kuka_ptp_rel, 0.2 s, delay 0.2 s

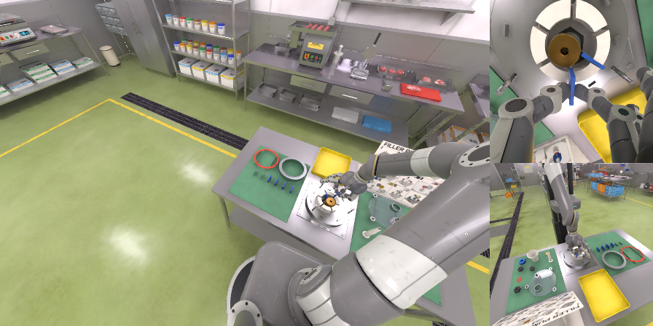R joints 32 43 22 108 -28 36 -64, 582 -108 117, 6 8 -100, 58 81 10, 1, tips 0 -12 176, 30 95 176, 0 11 178, -30 94 176. Torso joints 905. Base. Camera 8 187 911, 55 25 -80, 41 -91 0

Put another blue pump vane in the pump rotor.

PTP_REL {A1 -0.12, A2 0.28, A3 -0.14, A4 -0.05, A5 -0.03, A6 -0.28, A7 0.15}
GRIP(0.0)
